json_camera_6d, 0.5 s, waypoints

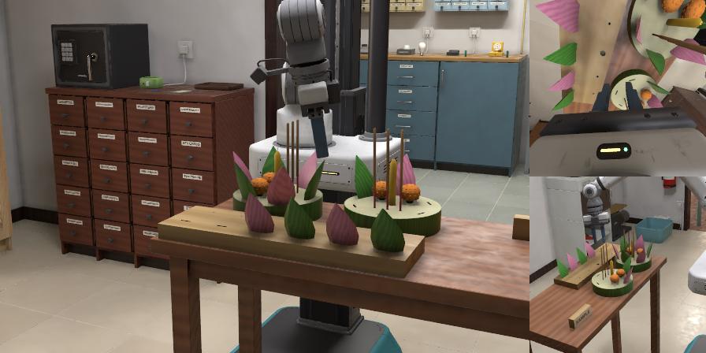R 100 -51 1180, 18 93 32, 4 -33 94, 28. Base. Camera 388, -1 -97 -23
{"arm": {"position": [0.100, -0.051, 1.180], "rotation": [-0.984, 0.152, 0.098, 0.043, -0.333, 0.942], "gripper": 0.028}, "base": [0.000, 0.000, 0.000]}

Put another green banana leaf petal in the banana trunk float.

{"arm": {"position": [0.052, -0.009, 1.082], "rotation": [-0.898, -0.094, 0.430, 0.411, -0.533, 0.740], "gripper": 0.028}, "base": [0.000, 0.000, 0.000]}
